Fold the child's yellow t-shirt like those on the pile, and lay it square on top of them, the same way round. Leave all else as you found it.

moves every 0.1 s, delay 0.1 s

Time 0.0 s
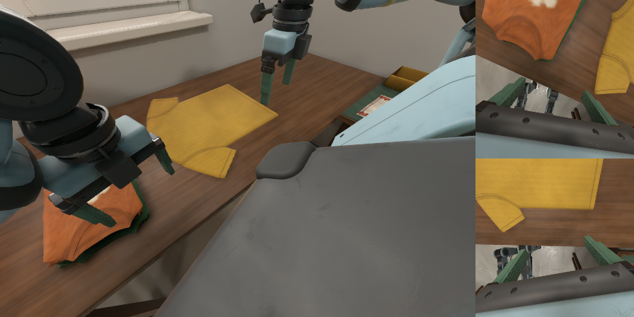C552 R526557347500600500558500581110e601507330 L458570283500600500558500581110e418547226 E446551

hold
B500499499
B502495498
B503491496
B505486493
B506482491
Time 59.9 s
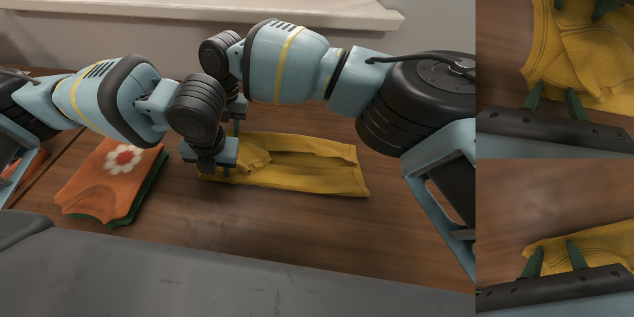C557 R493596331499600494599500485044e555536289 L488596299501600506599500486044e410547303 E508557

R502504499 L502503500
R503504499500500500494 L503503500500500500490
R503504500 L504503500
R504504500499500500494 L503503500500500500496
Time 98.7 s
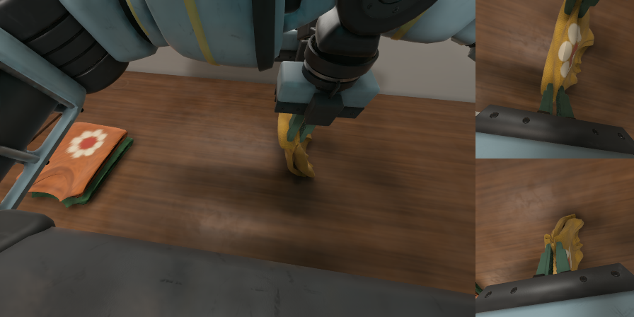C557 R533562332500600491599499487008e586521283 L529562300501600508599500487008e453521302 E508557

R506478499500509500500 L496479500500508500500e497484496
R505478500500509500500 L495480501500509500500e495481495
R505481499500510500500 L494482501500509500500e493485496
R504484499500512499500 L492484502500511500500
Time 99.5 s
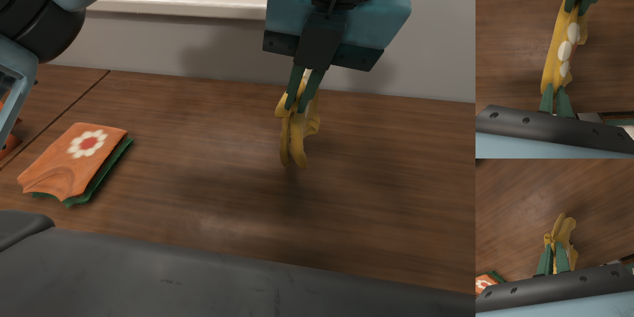C557 R537545331497600492590499457008e588513280 L523545301504600507590500456008e447511300 E508557

R500492494500516500500 L485492505500516501500
R500494494500516500500e505493495 L486494505500515501500e485496500
R499496494500515500500e505493495 L486496505500515500500e482490497
R498497493500515500500 L486497505500515500500e483494498
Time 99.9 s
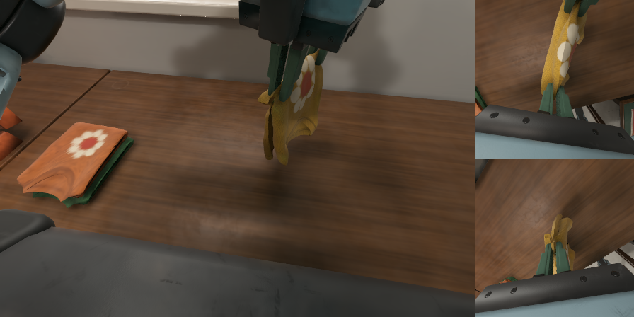C557 R537541328495600493576499435008e589510278 L516541303505600506577500436008e440511301 E508557

R498498492500515500500 L485497504500514500500
R498498492500514500500 L486497504500514500500
R497497491500514500500 L487497503500514500500
R496497490500514500500 L489497503500514500500
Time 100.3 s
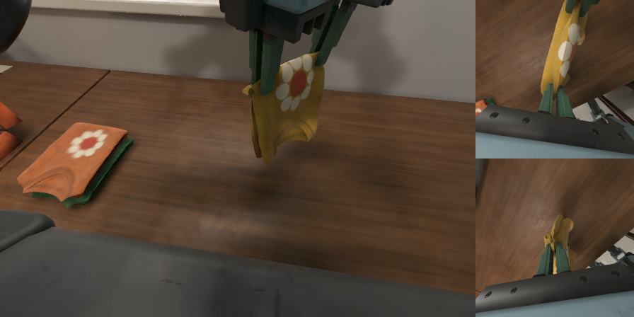C557 R536540325494600495560499420008e592508276 L510540305507600505560500420008e434511301 E508557

R497497490500514500500 L490498504500513500500e490499499
R498499491500514500500 L490500505500513501500e488492496
R497500491500513500500 L491500504500513500500e489495497
R496500491500513500500 L491499503499512500500
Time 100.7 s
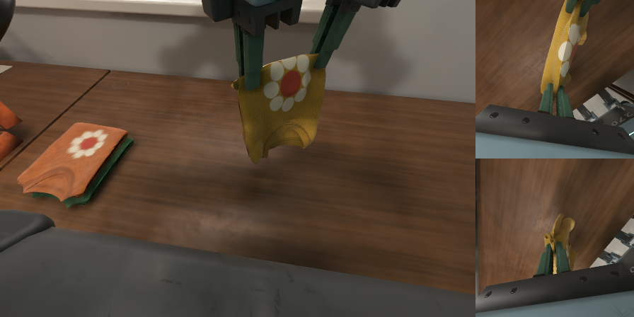C557 R535539321493600496542500409008e595507274 L505539307507600504542500409008e429510300 E508557

R496500491500513500500 L492500503500512500500
R497500491500512500500 L493500504500512500500
R497500491500511500500 L494500503500511500500
R497499491500511500500 L494499502500511500500
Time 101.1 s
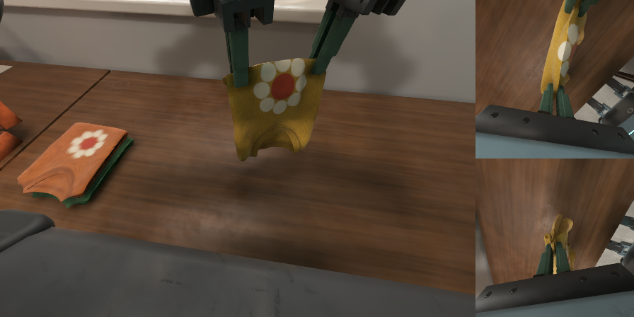C557 R533539316492600498524500403007e596506272 L502539309508600502524500403008e425512301 E508557

R497499491500511500500 L495499502500511500500
R497500492500510500500 L496500502500510500500e496496498
R497500493500510500500 L496500503500509500500e495491496
R497500493500509500500 L497499503500508500500e496494497
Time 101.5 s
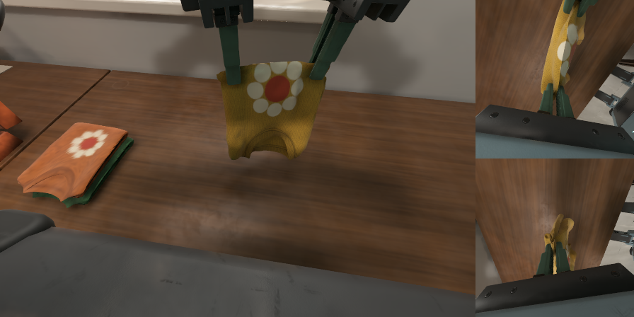C557 R532539313492600499509500400007e598504271 L499539310508600500508500400008e424512301 E508557

R498500493500508500500 L498500502500508500500
R498500493500508500500e502494495 L498500503500508500500
R498499493500508500500 L498500503500507500500
R497499494500507500500 L497500502500506500500
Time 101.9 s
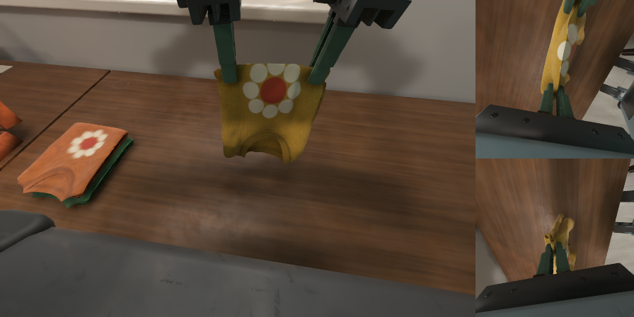C557 R531539309492600501496500400007e599502269 L498539311508600499495500400008e422511300 E508557

R498501495500505500500 L498500501500505500500
R499501497500503500500 L499500501500503500500
L500500500
hold
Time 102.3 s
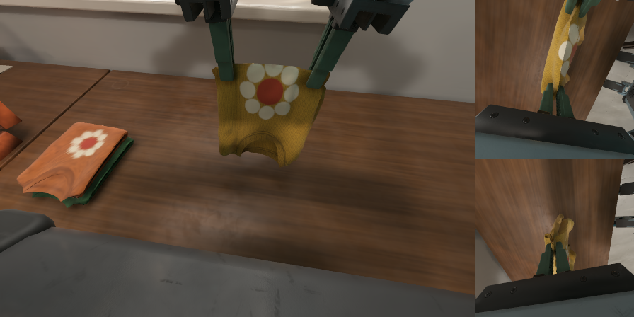C557 R530539307492600501488500401007e599501268 L497539312509600499488500401008e422512300 E508557

hold
hold
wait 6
B499503500
B498506500
